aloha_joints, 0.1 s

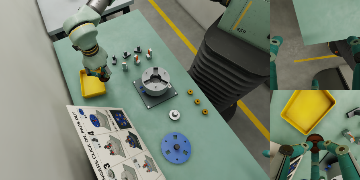R joints 108 41 -110 65 -108 108 7, 594 -362 131, -1 1 -100, -94 35 1, 12, tips 0 -14 146, 12 7 145, -12 8 145. L joints 121 50 -105 96 -111 120 -86, 487 303 217, 0 0 -100, 0 -100 0, 142, tips 0 82 147, 71 -41 147, -71 -41 147. Torso joints 281. Base. Camera 731 3 689, -28 -34 -90, -68 73 -6
[2.108, 0.866, -1.828, 1.668, -1.932, 2.092, -1.503, 1.00, 0.000, 0.082, 0.147, 0.071, -0.041, 0.147, -0.071, -0.041, 0.147, 1.892, 0.722, -1.923, 1.136, -1.887, 1.882, 0.122, 0.08, 0.000, -0.014, 0.146, 0.012, 0.007, 0.145, -0.012, 0.008, 0.145, 0.281, 0.000, 0.000, 0.000]

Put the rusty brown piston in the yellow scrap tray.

[2.108, 0.867, -1.828, 1.669, -1.931, 2.093, -1.503, 1.00, 0.000, 0.082, 0.147, 0.071, -0.041, 0.147, -0.071, -0.041, 0.147, 1.790, 0.648, -1.935, 0.833, -1.862, 1.833, -0.078, 0.00, 0.000, 0.005, 0.135, -0.009, -0.006, 0.131, 0.009, -0.006, 0.131, 0.281, 0.000, 0.000, 0.000]
